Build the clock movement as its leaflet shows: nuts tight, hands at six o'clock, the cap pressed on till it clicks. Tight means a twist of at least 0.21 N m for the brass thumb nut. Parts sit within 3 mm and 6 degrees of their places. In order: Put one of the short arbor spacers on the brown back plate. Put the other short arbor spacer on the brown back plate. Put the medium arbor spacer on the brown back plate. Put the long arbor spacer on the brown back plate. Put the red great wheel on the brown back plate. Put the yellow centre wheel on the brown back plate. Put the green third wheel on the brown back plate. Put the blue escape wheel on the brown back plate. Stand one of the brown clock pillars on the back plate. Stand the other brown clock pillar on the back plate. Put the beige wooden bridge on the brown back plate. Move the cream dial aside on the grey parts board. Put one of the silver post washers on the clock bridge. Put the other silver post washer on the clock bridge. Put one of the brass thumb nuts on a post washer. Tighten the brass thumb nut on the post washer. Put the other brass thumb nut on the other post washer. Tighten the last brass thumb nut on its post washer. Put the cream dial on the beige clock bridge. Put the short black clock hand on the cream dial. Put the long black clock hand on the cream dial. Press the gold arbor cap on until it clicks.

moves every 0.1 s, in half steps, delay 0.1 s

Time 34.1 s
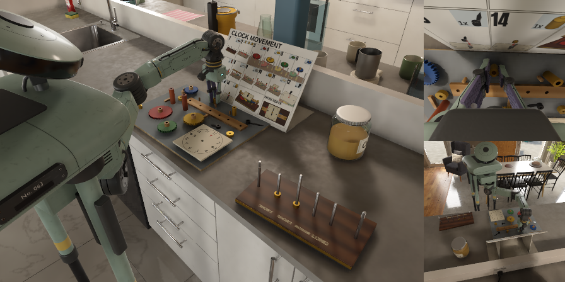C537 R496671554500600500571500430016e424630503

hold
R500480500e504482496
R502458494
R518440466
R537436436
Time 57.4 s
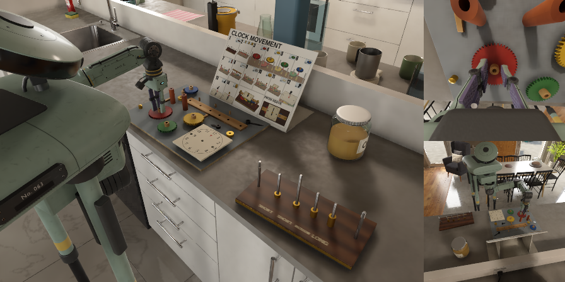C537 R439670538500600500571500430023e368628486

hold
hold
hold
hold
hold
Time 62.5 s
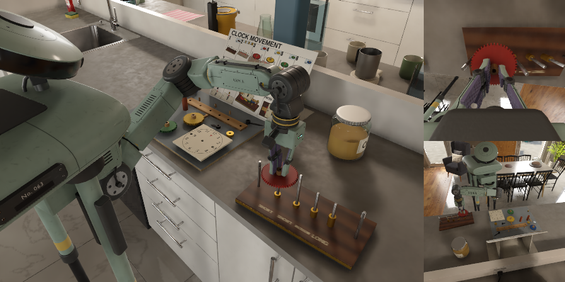C537 R539646414500600500575500434016e474606474

R500516500
R500534500
R502552500
R504558500e504522510
R502554500e502520510
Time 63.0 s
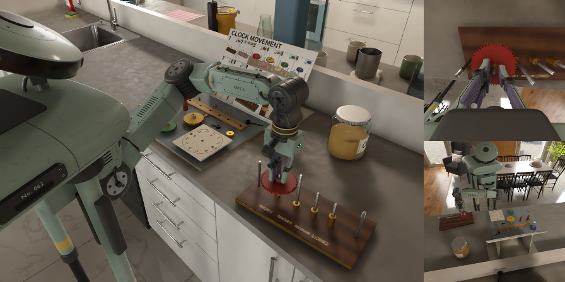C537 R539655414500600500575500434016e475609475

R500544502e500516510
R500530502
R500518502500500500515
R500508502500500500512
hold
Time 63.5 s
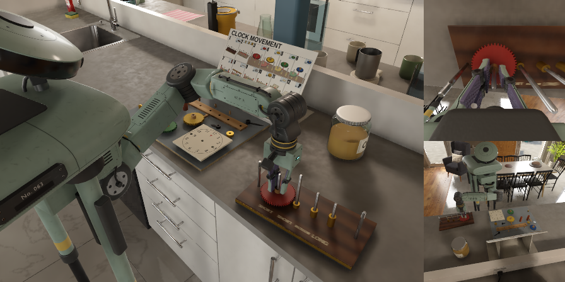C537 R539663414500600500575500434021e475613477

hold
hold
hold
R500478500
R498452500500500500504
R496420500
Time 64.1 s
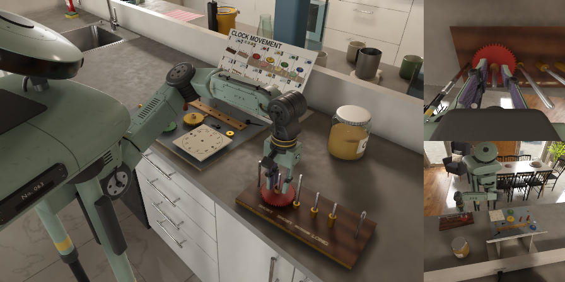C537 R539661415500600500575500434028e475613477

R492402506e486456484
R478412534500502500500e466462504
R461436566e446478530
R449466586500502502500e434498547
R445484592e428508553
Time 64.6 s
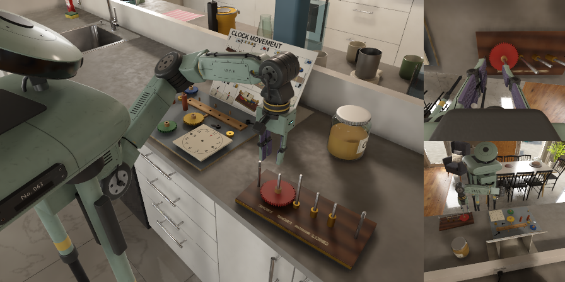C537 R533640424500600500575500433032e468605478

R443496593e424516553
R441504593e422522551
R443508595500502502500e422526547
R443510601e420530543
R443512599e420532537
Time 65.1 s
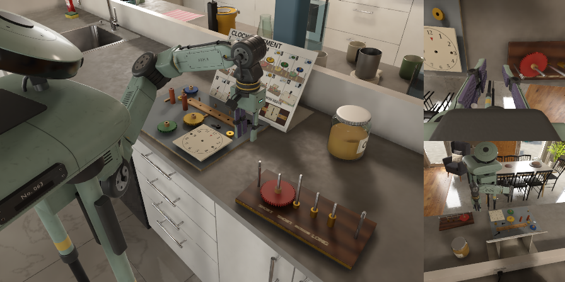C537 R518640449500600500574500432032e448609491

R445516594502502502500e422528529
R443518595e408508519
R441516601500502500500e406506513
R439514601500502500500e406504505
R441516601e412502499
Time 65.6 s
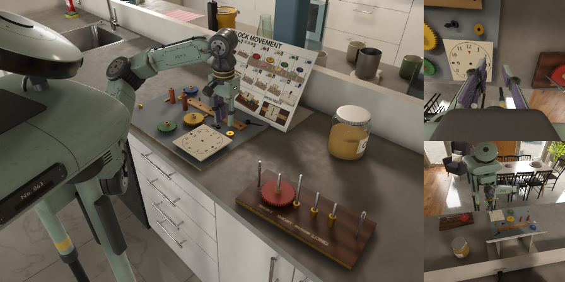C537 R503644475500600499573499431032e424615499

R441514595e424508497
R437514595500502502500e426504493
R441514591e432498487
R443518589502502500500e442504489
R443528589e448520496
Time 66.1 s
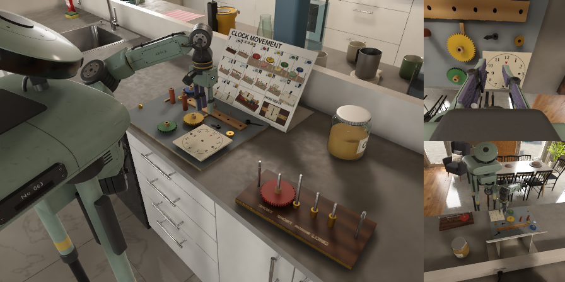C537 R487648501500600499571500430032e403616497

R445536586e452506490
R457544568e462504490
R470546548502502502500e474514496
R486540526e486520502
R496528510e492514502
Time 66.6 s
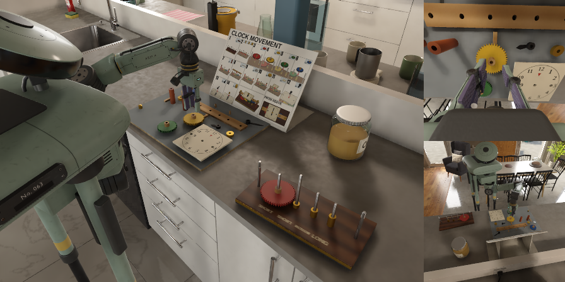C537 R475658519499600500571500429032e392619496

R500514500
R500506500
hold
hold
hold
R500510500
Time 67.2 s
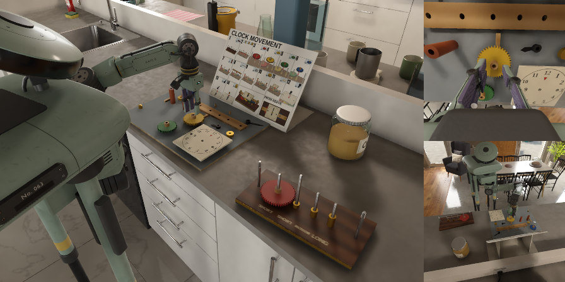C537 R475661519499600500571501429032e391622496

R500520500500500498500
R500526502
R500524502
R502518502
R500512502
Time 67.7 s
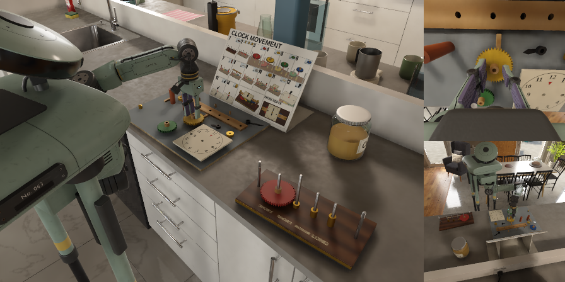C537 R475666519500600500571500429032e390624496

hold
hold
R500500500500500500476
hold
hold
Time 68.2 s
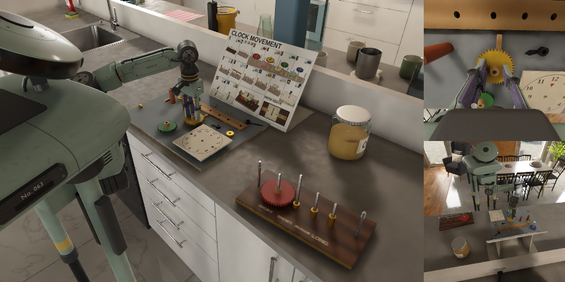C537 R475667520500600500571500429029e390625497

hold
hold
hold
hold
hold
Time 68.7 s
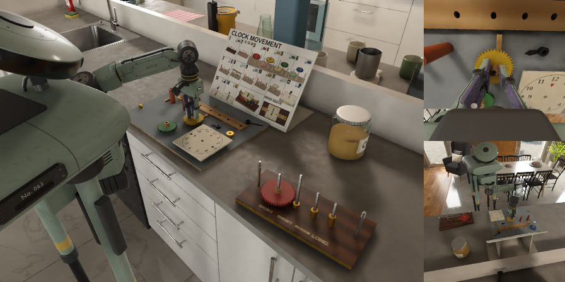C537 R475667520500600500571500429017e390625497

hold
hold
R500480498
R504458492e508472494
R520440468e520460494
